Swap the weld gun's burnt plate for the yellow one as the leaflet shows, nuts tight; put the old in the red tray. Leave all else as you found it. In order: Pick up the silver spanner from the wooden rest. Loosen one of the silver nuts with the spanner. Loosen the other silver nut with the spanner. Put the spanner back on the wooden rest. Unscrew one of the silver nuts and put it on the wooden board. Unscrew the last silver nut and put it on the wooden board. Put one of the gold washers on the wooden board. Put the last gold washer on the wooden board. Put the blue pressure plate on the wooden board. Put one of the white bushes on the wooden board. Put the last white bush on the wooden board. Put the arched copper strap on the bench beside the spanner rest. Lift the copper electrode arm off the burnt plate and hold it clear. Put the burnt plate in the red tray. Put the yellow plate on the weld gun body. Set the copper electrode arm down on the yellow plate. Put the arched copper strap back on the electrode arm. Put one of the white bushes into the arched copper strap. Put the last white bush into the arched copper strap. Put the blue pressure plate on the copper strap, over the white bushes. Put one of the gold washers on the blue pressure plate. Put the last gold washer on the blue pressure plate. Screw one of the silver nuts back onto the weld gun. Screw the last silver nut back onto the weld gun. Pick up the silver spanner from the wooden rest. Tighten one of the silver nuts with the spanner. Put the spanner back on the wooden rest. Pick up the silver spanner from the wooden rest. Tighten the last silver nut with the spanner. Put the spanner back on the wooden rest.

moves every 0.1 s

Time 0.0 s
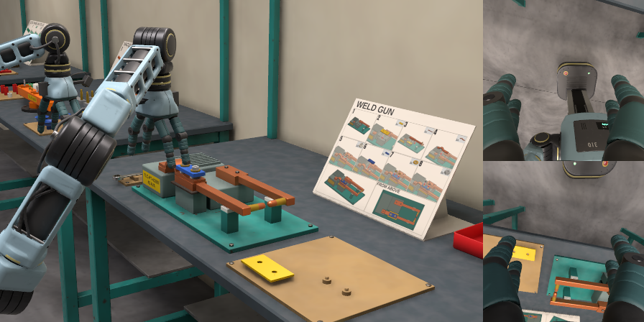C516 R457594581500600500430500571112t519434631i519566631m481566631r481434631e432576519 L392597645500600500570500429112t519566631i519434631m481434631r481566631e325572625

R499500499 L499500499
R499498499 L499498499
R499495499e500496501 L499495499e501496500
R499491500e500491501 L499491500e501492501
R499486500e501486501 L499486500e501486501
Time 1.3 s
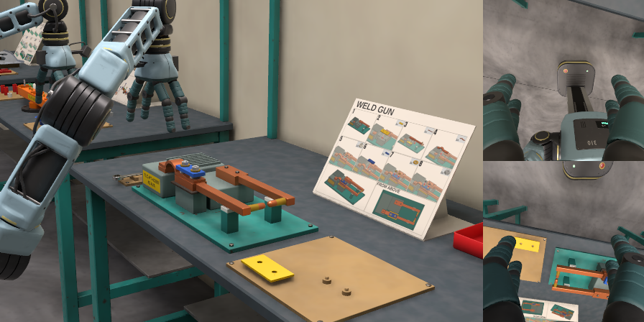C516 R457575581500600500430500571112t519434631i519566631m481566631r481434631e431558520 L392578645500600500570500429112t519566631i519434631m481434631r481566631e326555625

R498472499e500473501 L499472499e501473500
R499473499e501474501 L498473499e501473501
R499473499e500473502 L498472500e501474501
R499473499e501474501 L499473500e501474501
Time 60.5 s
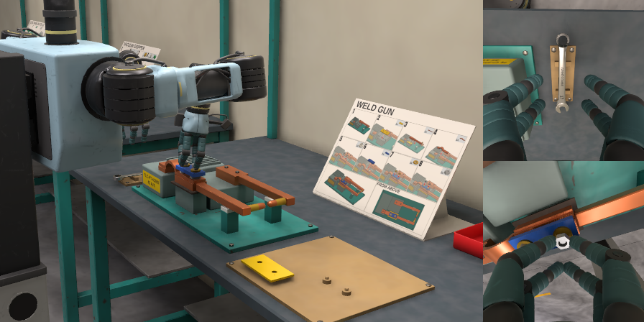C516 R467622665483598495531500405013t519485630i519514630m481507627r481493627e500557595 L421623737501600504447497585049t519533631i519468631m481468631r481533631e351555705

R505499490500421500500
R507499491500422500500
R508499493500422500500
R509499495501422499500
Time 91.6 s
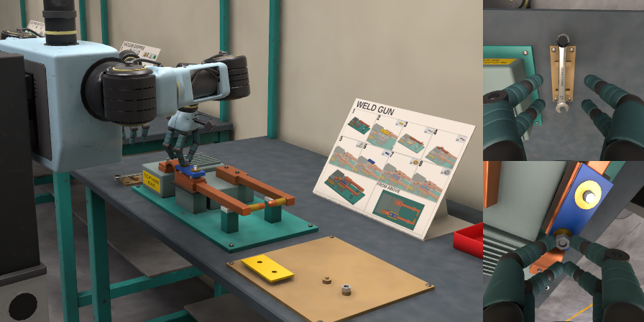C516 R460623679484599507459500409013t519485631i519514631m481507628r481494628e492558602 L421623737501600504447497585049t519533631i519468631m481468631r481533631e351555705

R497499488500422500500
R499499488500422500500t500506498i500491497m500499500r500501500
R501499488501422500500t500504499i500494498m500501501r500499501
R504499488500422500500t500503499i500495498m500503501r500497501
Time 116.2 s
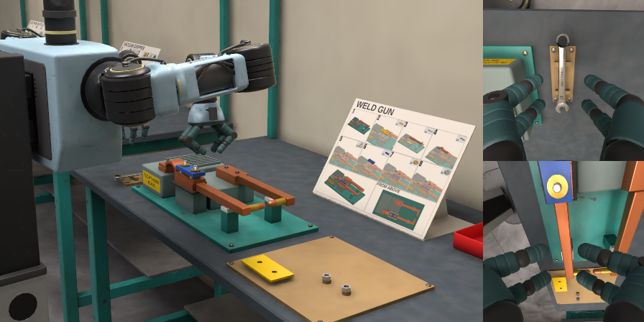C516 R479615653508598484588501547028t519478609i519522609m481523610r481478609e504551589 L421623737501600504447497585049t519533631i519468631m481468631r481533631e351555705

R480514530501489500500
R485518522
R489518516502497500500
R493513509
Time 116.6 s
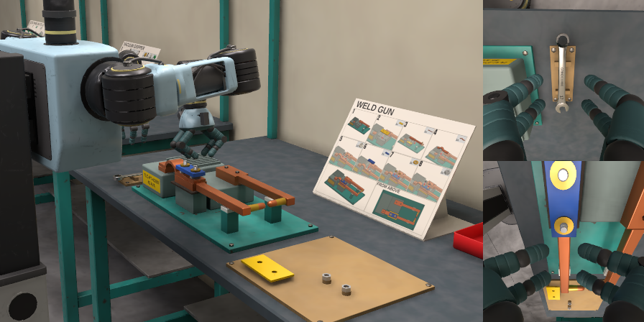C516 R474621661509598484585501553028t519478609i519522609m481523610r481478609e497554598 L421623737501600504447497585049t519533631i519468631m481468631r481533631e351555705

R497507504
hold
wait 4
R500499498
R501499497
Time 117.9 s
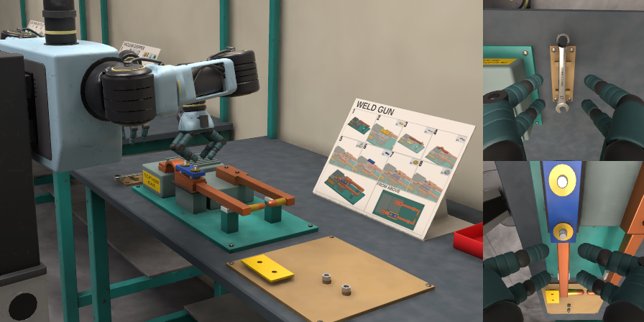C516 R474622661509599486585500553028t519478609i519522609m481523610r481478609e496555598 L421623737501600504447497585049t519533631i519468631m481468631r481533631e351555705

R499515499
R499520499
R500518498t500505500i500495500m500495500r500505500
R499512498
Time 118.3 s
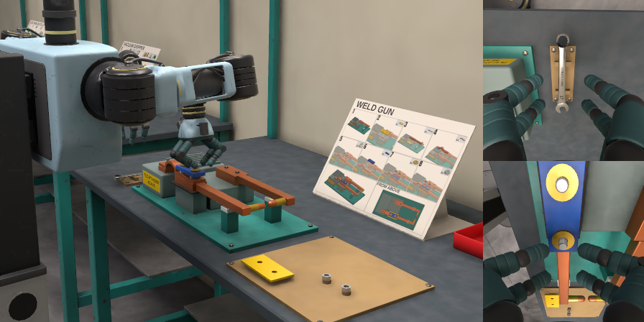C516 R474627662509598485585500553026t519479609i519522609m481522609r481478609e496558599 L421623737501600504447497585049t519533631i519468631m481468631r481533631e351555705

Rt500505500i500495500m500495500r500505500
Rt500505500i500495500m500495500r500505500
Rt500505500i500495500m500495500r500505500
R500500499t500505500i500495500m500495500r500505500
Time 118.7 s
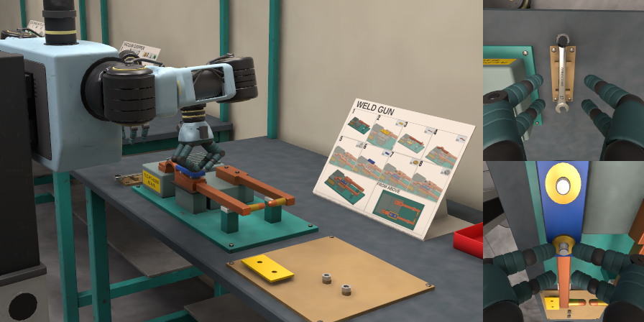C516 R474629661509599486585500553015t519485609i519516610m481516609r481485609e495559599 L421623737501600504447497585049t519533631i519468631m481468631r481533631e351555705

Rt500500499i500499500m500495500r500505500
Rt500500499m500495500r500505500
Rm500495500r500505500
Ri500500499m500495500r500505500
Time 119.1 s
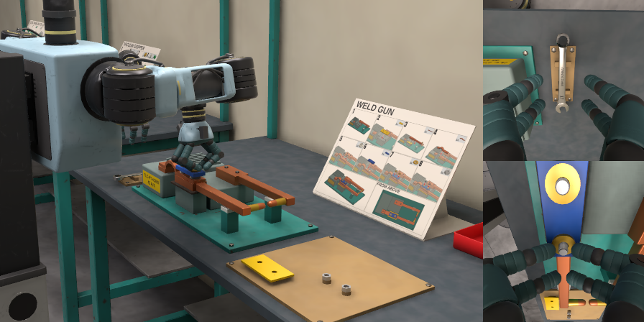C516 R474629662509599486585500553015t519485609i519516610m481510609r481490609e495559599 L421623737501600504447497585049t519533631i519468631m481468631r481533631e351555705

Rm500495500r500505500
Rt500501499i500498499m500499499r500501499
Rt500503498i500494497m500497497r500503497
Rt500505496i500491495m500494494r500505494
R500499498t500506496r500506494
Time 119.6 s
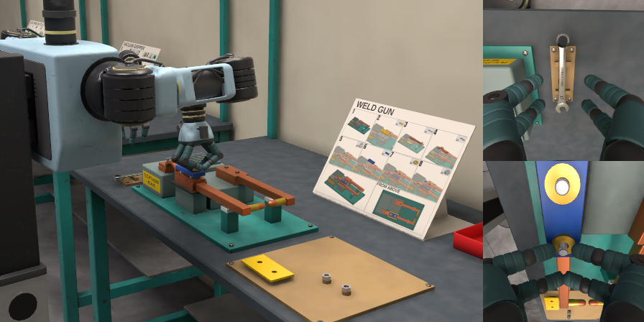C516 R474629662509599486585500553015t519485609i519516609m481506608r481494607e495559599 L421623737501600504447497585049t519533631i519468631m481468631r481533631e351555705

R500496498i500491495r500506496
R500491498
R500482498i500490494r500505497
R502475496
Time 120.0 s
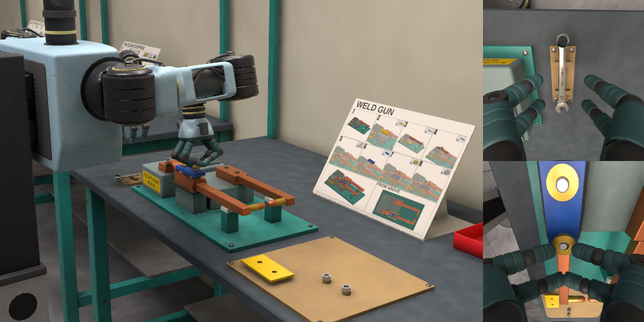C516 R474625662509599486585500553015t519485609i519516610m481506607r481494607e496558599 L421623737501600504447497585049t519533631i519468631m481468631r481533631e351555705

R512474484500501500500
R524478469500503500500
R537486453500507500500
R546493443499511500500
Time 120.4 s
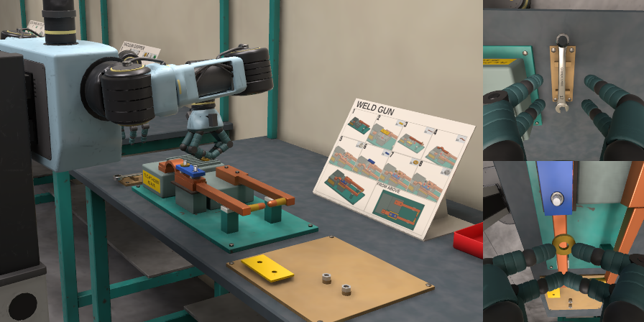C516 R482619652509599486587499549015t519485609i519516610m481506607r481494607e503553590 L421623737501600504447497585049t519533631i519468631m481468631r481533631e351555705

R550497438499513500500e535492441
R551499437499514500500e530494438
R551499437499514500500e525496434
R551500437499514500500e519498434
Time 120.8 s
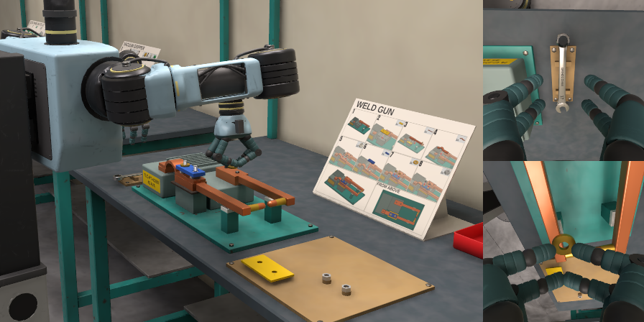C516 R497618634507599485593499537015t519485609i519516610m481506607r481494607e514551569 L421623737501600504447497585049t519533631i519468631m481468631r481533631e351555705

R551500436499514500500e513499434
R551501436499514500500
R551500436499515500500
R551500436499515500500
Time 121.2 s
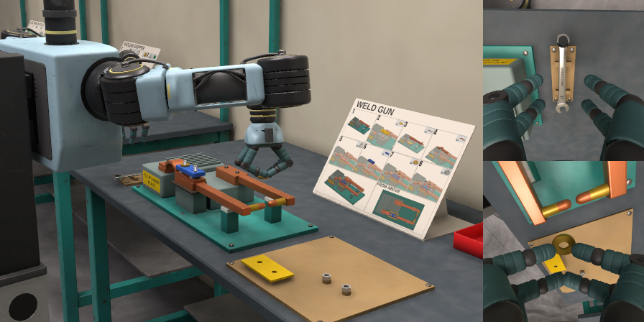C516 R514618614504599484598499522015t519485609i519516610m481506607r481494607e517551547 L421623737501600504447497585049t519533631i519468631m481468631r481533631e351555705

R551500436499515500500
R551501436499514500500
R550507437499514500500
R547517440499513500500
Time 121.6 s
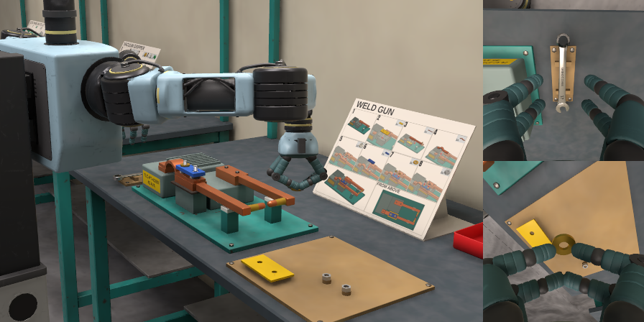C516 R532620591500599484600500504015t519485609i519516610m481506607r481494607e514553528 L421623736501600504447497585049t519533631i519468631m481468631r481533631e351555705

R539536451499511500500e492510477
R528554463499508500500
R517567478
R507571489
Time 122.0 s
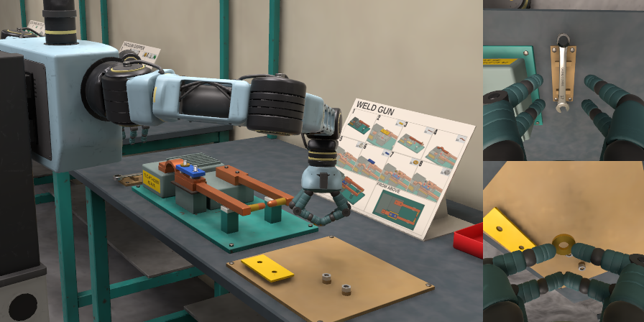C516 R541637579498599483600501495015t519485609i519516610m481506607r481494607e512557522 L422623736501600504447497585049t519533631i519468631m481468631r481533631e351555705

R502564496
R500552498
R499538498
R499528499
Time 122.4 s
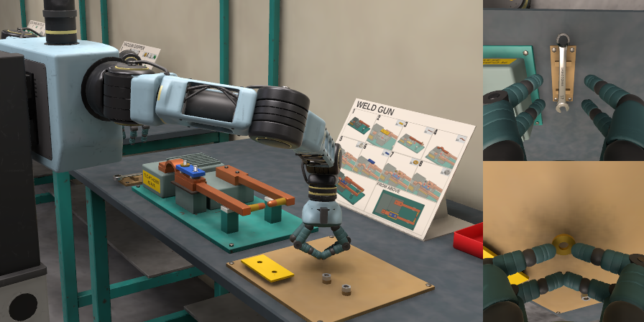C516 R542654579498598482600501495015t519485609i519516610m481506607r481494607e514563526 L422623736501600504447497585049t519533631i519468631m481468631r481533631e351555705

R499517499
R499509499500500499500t500505498i500490493
hold
hold
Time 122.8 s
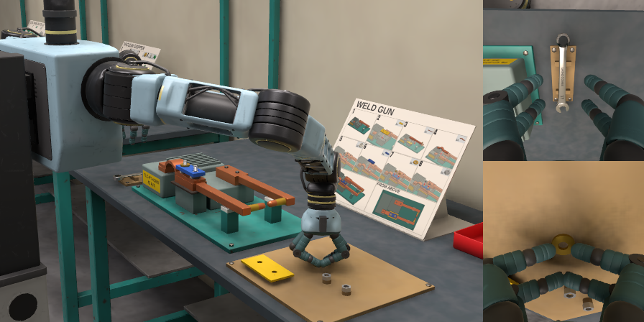C516 R542657579499598482600500495014t519485610i519515609m481506607r481494607e514565528 L421623736501600504447497585049t519533631i519468631m481468631r481533631e351555705

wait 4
R499500500
hold
hold
Rt500503498i500495497m500497498r500502498
Rt500501500i500499500m500501500r500501500
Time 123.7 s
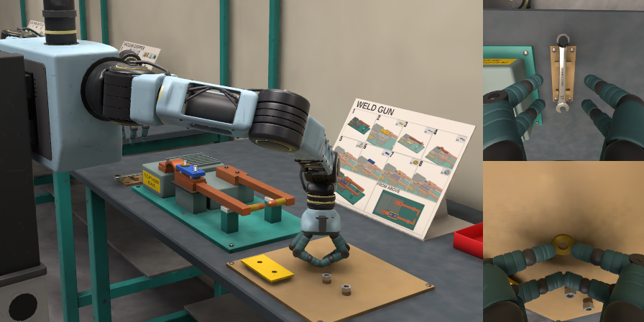C516 R542657579499598483600500495015t519484610i519515609m481506607r481494607e514565528 L421623736501600504447497585049t519533631i519468631m481468631r481533631e351555705

Rt500498500i500502500m500502500r500498500
Rt500495500i500505500m500504500r500496500
Rt500490500i500510500m500513500r500486500
Rt500494500i500506500m500513501r500486501
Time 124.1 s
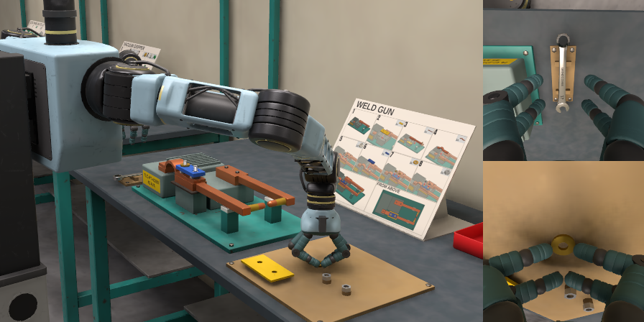C516 R542657579499598483600500495024t519480610i519519610m481511608r481490608e514565528 L421623736501600504447497585049t519533631i519468631m481468631r481533631e351555705

Rt500498499m500511501
Rr500494501
R499495499i500499500
R499488499
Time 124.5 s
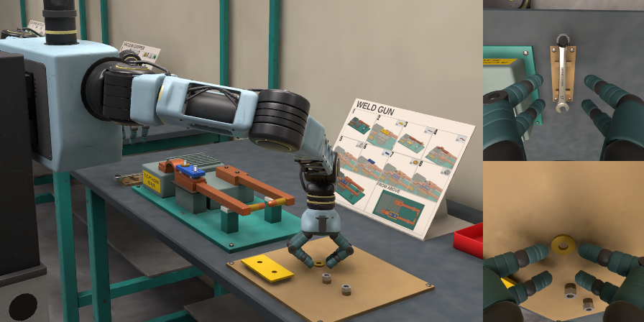C516 R541657579499598482600500495029t519477609i519523610m481521609r481479609e514565528 L421623736501600504447497585049t519533631i519468631m481468631r481533631e351555705

R500473499
R500455499
R498440501e496480485
R496429503500499500500e496477487 Le502499500
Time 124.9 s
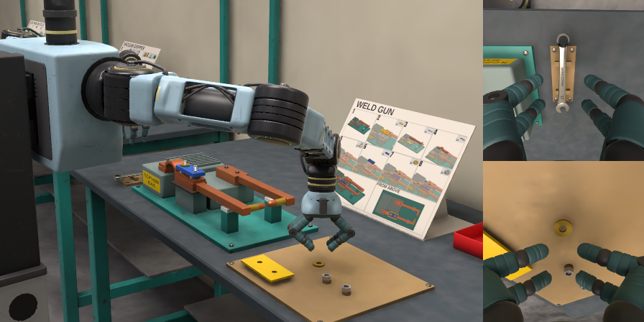C516 R542644579500599483600500495028t519478609i519522609m481522609r481478609e513561523 L422623736501600504447497585049t519533631i519468631m481468631r481533631e351555705

R489427511500498500500
R481430521499496501500
R471441534499493501500
R462456546499491501500
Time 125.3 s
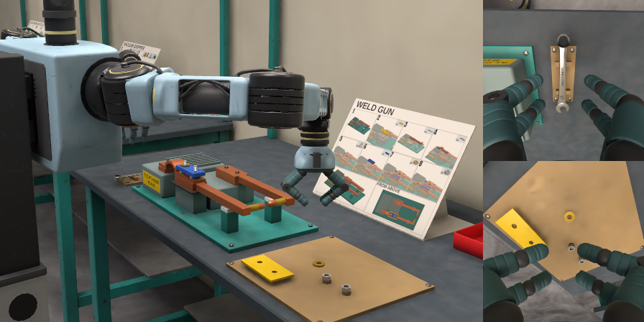C516 R537622585500599483600499499028t519478609i519522609m481522609r481478609e513554523 L421623736501600504447497585049t519533631i519468631m481468631r481533631e351555705

R455472554499489501500
R451486559499488501500e512490552
R449494561500488501500e509489558
R448498562500488500500e506493563
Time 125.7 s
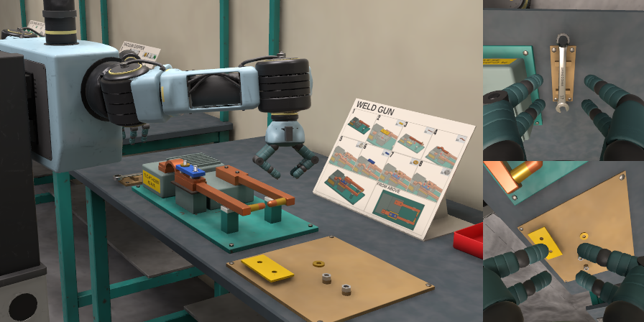C516 R522615604502598482599500512028t519478609i519522609m481522609r481478609e516550538 L421623737501600504447497585049t519533631i519468631m481468631r481533631e351555705

R447499562501488500500e501494566
R447500561501488500500
R448501561501488501500
R448500561501488501500
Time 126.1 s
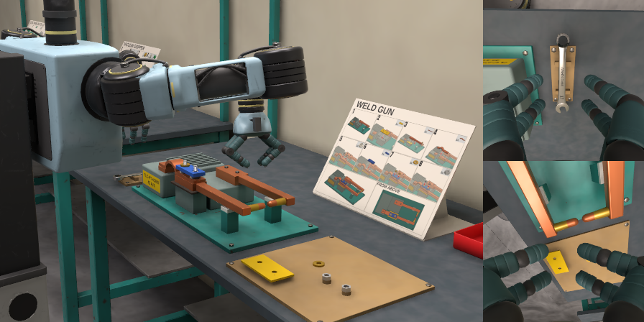C516 R505615625505598482597499526028t519478609i519522609m481522609r481478609e516549560 L421623737501600504447497585049t519533631i519468631m481468631r481533631e351555705

R448500562501487501500
R448500562501487501500
R447500562501487500500
R448500561502488500500
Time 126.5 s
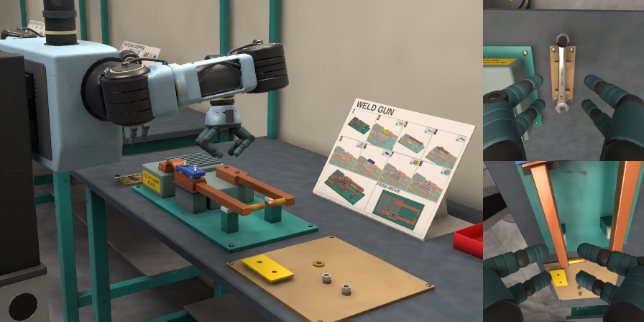C516 R491615643507598483593500538028t519478609i519522609m481522609r481478609e508550583 L421623737501600504447497585049t519533631i519468631m481468631r481533631e351555705

R449501559502488500500
R453504555502489500500
R459508547502491500500
R468512536502494500500
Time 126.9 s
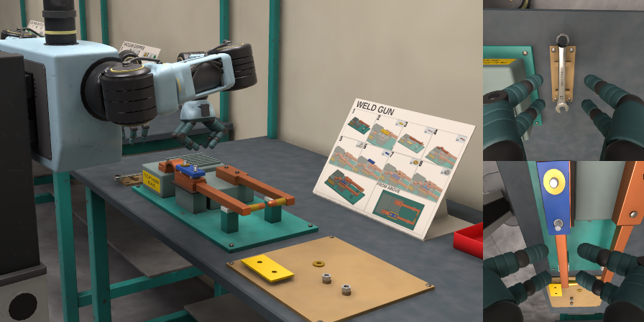C516 R474616665509598484586500550028t519478609i519522609m481522609r481478609e493553601 L421623737501600504447497585049t519533631i519468631m481468631r481533631e351555705

R477516526
R484519518
R489517512501499500500
hold
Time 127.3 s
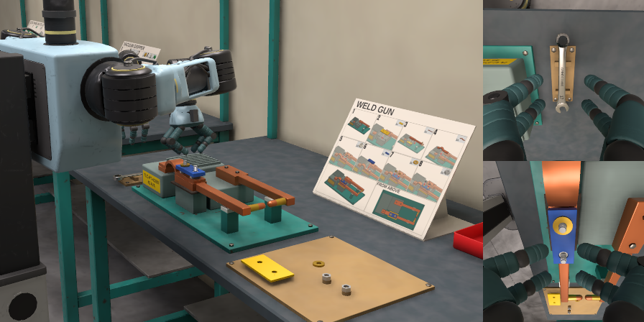C516 R467621673509598485585500553028t519478609i519522609m481522609r481478609e483557608 L421623737501600504447497585049t519533631i519468631m481468631r481533631e351555705

R497504502
hold
hold
hold
hold
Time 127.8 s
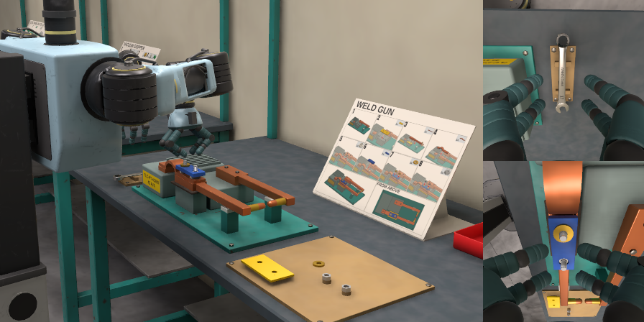C516 R467622674509598485585500553028t519478609i519522609m481522609r481478609e482557608 L421623737501600504447497585049t519533631i519468631m481468631r481533631e351555705

hold
hold
R500499497
hold
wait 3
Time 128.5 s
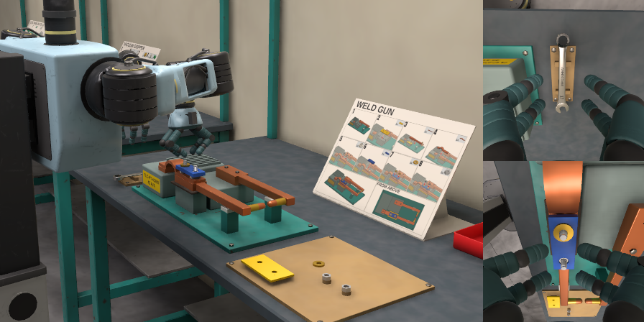C516 R467622673509598485585500553028t519478609i519522609m481522609r481478609e483557608 L421623737501600504447497585049t519533631i519468631m481468631r481533631e351555705

R500507499
R500514499
R500518499
R500517498t500505500i500495499m500495500r500505500
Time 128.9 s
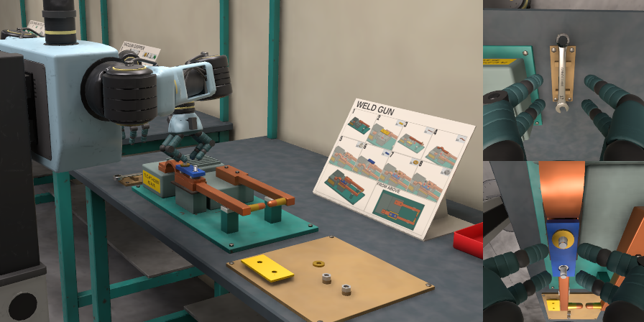C516 R467627674509598485585500553028t519478609i519522609m481522609r481478609e482559609 L421623737501600504447497585049t519533631i519468631m481468631r481533631e351555705

R500511498
R500505498501500500500t500505500i500495499
Rt500505500i500495500m500495500r500505500
Rt500505500i500495500m500495500r500505500
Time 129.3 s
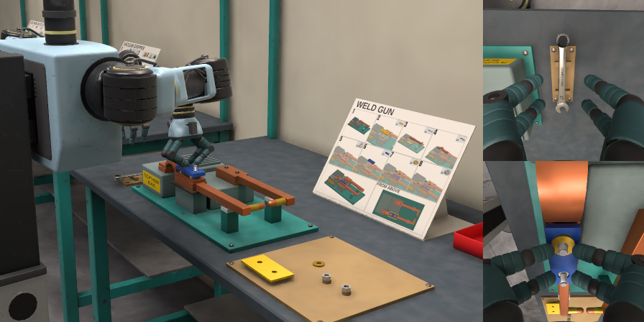C516 R467629673509598485585500553015t519484609i519516609m481516609r481484609e482561608 L421623737501600504447497585049t519533631i519468631m481468631r481533631e351555705

Rt500505500i500495500m500495500r500505500
R500500498t500499500i500501500m500495500r500505500
Rt500500499i500500499m500495500r500505500
Rm500495500r500505500
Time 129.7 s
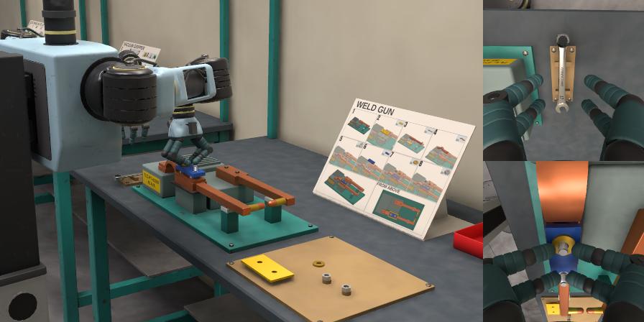C516 R467629673509599486585500553015t519485609i519516609m481510609r481490609e482561608 L421623737501600504447497585049t519533631i519468631m481468631r481533631e351555705

Rm500495500r500505500
Rm500495500r500505500
Ri500499499m500499499r500501499
Rt500503498i500495497m500497497r500503497
Rt500505497i500492496m500495495r500505495
R500499498i500492495m500494495r500506495
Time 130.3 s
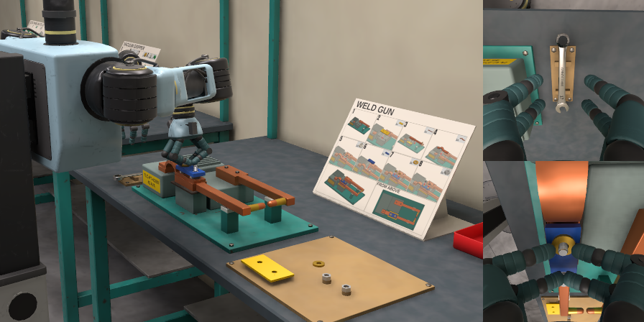C516 R467629673509599486585500553015t519485609i519516609m481506608r481494608e482561608 L421623737501600504447497585049t519533631i519468631m481468631r481533631e351555705

R500496498t500506497i500491495
R500491498
R500482499
R502475496
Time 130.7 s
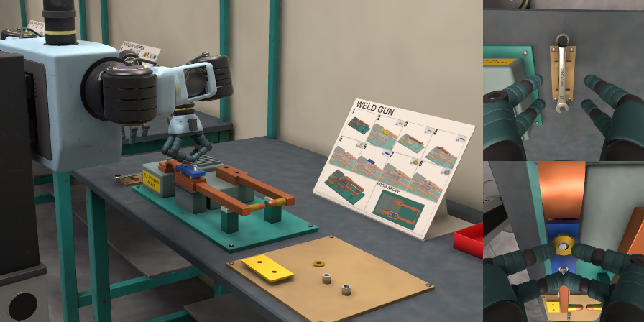C516 R467626673509599486585500553015t519485609i519516609m481506607r481494607e483559608 L421623737501600504447497585049t519533631i519468631m481468631r481533631e351555705

R513474482500502500500
R526478466500504500500
R540485450500508500500
R549492440500511500500
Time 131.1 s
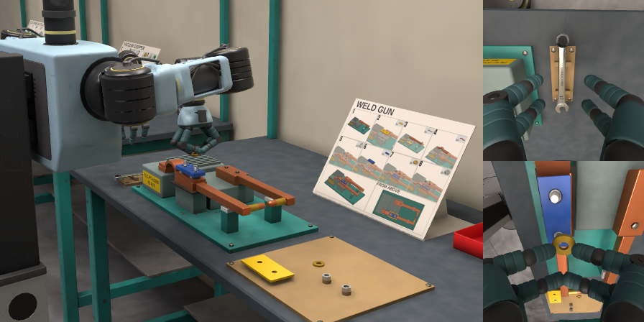C516 R475619663509599486587499549015t519485609i519516609m481506607r481494607e493554601 L421623737501600504447497585049t519533631i519468631m481468631r481533631e351555705

R553497435499514501500e551490442
R554499433499515501500
R554500433498516501500
R554500433498516500500
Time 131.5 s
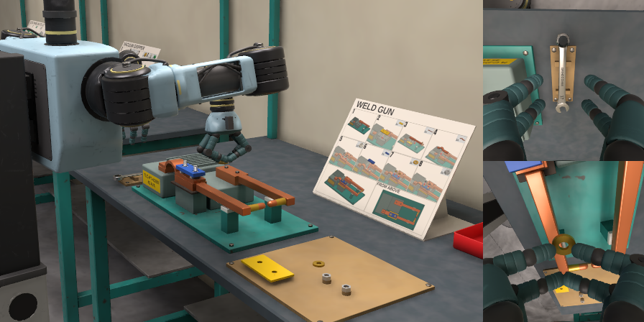C516 R493619642506599485594499533015t519485609i519516609m481506607r481494607e510551580 L421623737501600504447497585049t519533631i519468631m481468631r481533631e351555705

R554500433498516500500
R554500432499516500500
R554500432499516500500
R554501432499516500500e506499434
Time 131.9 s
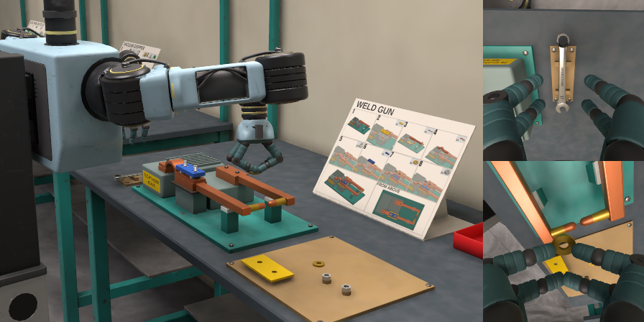C516 R511619620503599484599500516015t519485609i519516609m481506607r481494607e517551556 L421623737501600504447497585049t519533631i519468631m481468631r481533631e351555705

R554504433499516500500
R552511435499515500500
R545529444499513500500
R536548455499511500500
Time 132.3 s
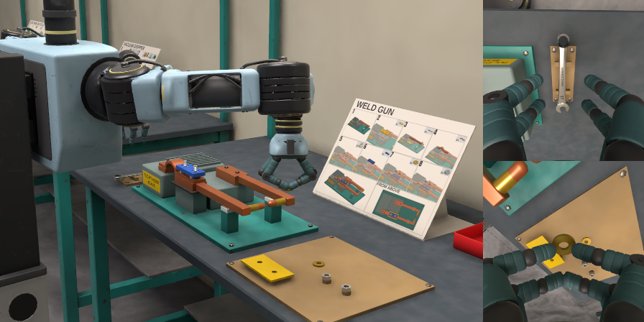C516 R527624600500599484600500500015t519485609i519516609m481506607r481494607e516553536 L421623736501600504447497585049t519533631i519468631m481468631r481533631e351555705

R523566471
R512574485
R504569493
R500558497e502519516
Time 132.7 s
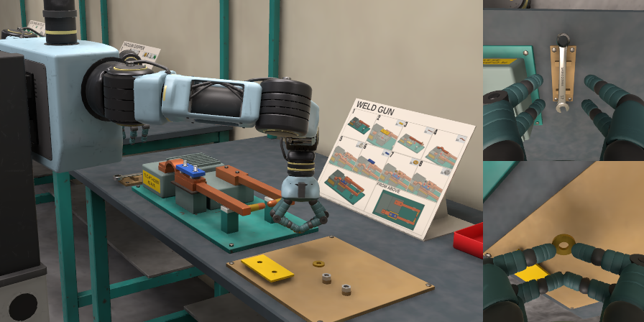C516 R532646595498598482600501495015t519485609i519516609m481506607r481494607e516561535 L422623737501600504447497585049t519533631i519468631m481468631r481533631e351555705

R499543498
R499532499
R499519499
hold
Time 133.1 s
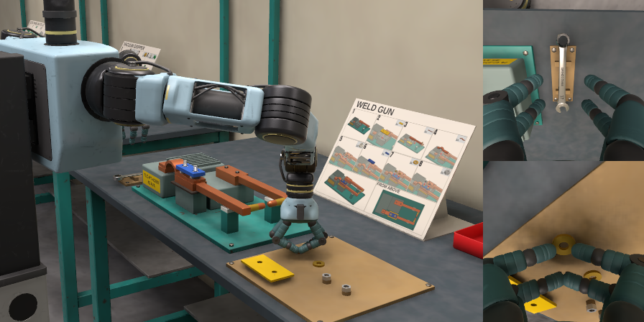C516 R532657595499598483600500495014t519485609i519516609m481506607r481494607e517565539 L421623736501600504447497585049t519533631i519468631m481468631r481533631e351555705

hold
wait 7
R499500499t500503498i500495497m500497498r500503498
Rt500499500i500501500m500499500r500499500
Rt500498500i500502500m500502500r500498500
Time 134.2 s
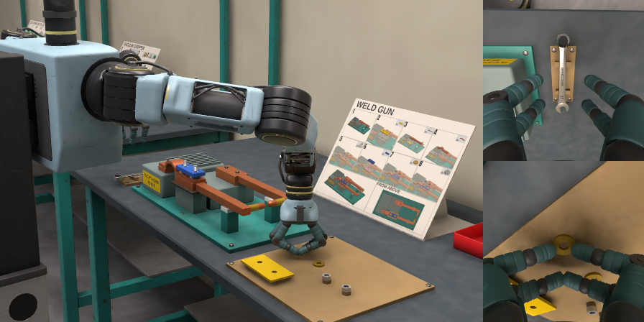C516 R532657595499599483600500495014t519485609i519516609m481506608r481493608e517565539 L421623736501600504447497585049t519533631i519468631m481468631r481533631e351555705

Rt500495500i500505500m500504500r500496500
Rt500492500i500509500m500514500r500487500
Rt500495500i500507500m500514501r500487501
Rt500497500i500502500r500489501
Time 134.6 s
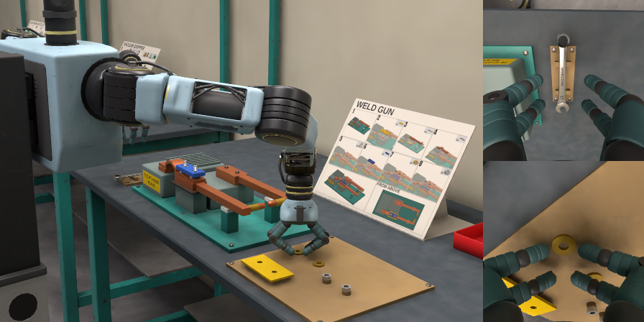C516 R532657595499599483600500495029t519478609i519523609m481518608r481482608e517565539 L421623737501600504447497585049t519533631i519468631m481468631r481533631e351555705

hold
R499495499i500499500
R499488499
R500473499t500495502i500505502m500506502r500494502
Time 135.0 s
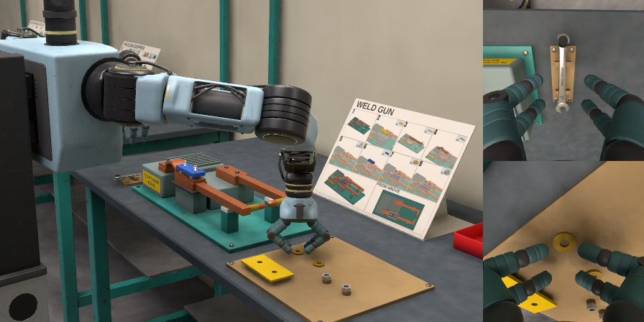C516 R531655595499599483600500495028t519478609i519522609m481521609r481478609e517565539 L421623737501600504447497585049t519533631i519468631m481468631r481533631e351555705

R500455499
R498439501m500505502r500495502
R496429503
R490427510500498501500
